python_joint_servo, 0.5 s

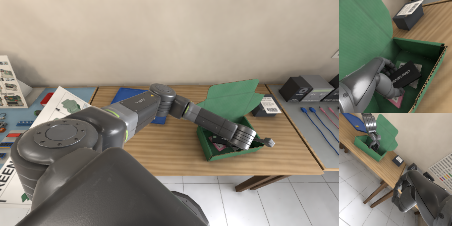R joints 68 92 -78 95 135 -51 -68, 402 -442 981, 13 16 -98, 63 75 21, 0, tips 16 41 106, 19 50 107, 7 45 63, -10 43 56, -22 41 51. L joints 64 16 -92 91 28 -89 104, 482 32 811, 0 0 -100, -92 -40 1, 53, tips 14 -12 124, 20 -79 125, 4 -80 125, -12 -78 121, -28 -75 109. Torso joints 328. Base. Head 39 50. Camera 59 45 1413, 48 40 -78, 63 -78 -1
right.servo_j([1.185, 1.609, -1.357, 1.650, 2.362, -0.897, -1.189])
right.gripper.move(0.000)
right.move_thumb(0.016, 0.041, 0.106)
right.move_index(0.019, 0.050, 0.107)
right.move_middle(0.007, 0.045, 0.063)
right.move_ring(-0.010, 0.043, 0.056)
right.move_little(-0.022, 0.041, 0.051)
left.servo_j([1.117, 0.280, -1.613, 1.595, 0.481, -1.560, 1.823])
left.gripper.move(0.053)
left.move_thumb(0.014, -0.012, 0.124)
left.move_index(0.020, -0.079, 0.125)
left.move_middle(0.004, -0.080, 0.125)
left.move_ring(-0.012, -0.078, 0.121)
left.move_little(-0.028, -0.075, 0.109)
torso.move(0.328)
base.move(0.000, 0.000, 0.000)
head.move(0.684, 0.881)

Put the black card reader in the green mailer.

right.move_thumb(0.020, 0.058, 0.094)
right.move_index(0.023, 0.034, 0.096)
right.move_middle(0.007, 0.045, 0.062)
left.servo_j([1.114, 0.282, -1.614, 1.596, 0.479, -1.561, 1.825])
left.gripper.move(0.038)
left.move_thumb(0.016, -0.031, 0.121)
left.move_index(0.020, -0.068, 0.124)
left.move_middle(0.004, -0.072, 0.124)
left.move_ring(-0.012, -0.077, 0.121)
